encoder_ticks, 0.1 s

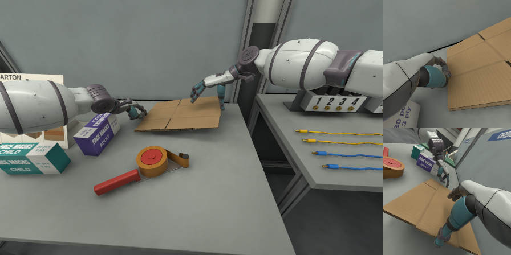R joints -45 145 75 72 142 -51 -61, 898 -77 116, 4 21 -98, 20 96 21, 119, tips 21 -17 150, 30 130 154, 6 130 154. L joints 130 55 -107 94 65 -40 62, 887 269 7, 6 -25 -97, -100 -6 -5, 0, tips 45 -96 118, 39 -138 149, 8 -50 81. Torso joints 281. Base. Head 0 38. Camera 263 0 463, 79 0 -61, 0 -100 0
1531,3695,2899,2863,3662,1469,1352,119,21,-17,150,30,130,154,6,130,154,3527,2668,827,3122,2785,1596,2755,0,45,-96,118,39,-138,149,8,-50,81,281,0,0,2048,2047,2480

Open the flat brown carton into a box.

1529,3696,2904,2863,3667,1471,1349,111,21,5,157,30,130,154,6,130,155,3527,2663,825,3116,2825,1613,2704,0,45,-97,117,47,-130,151,7,-50,80,281,0,0,2048,2048,2480
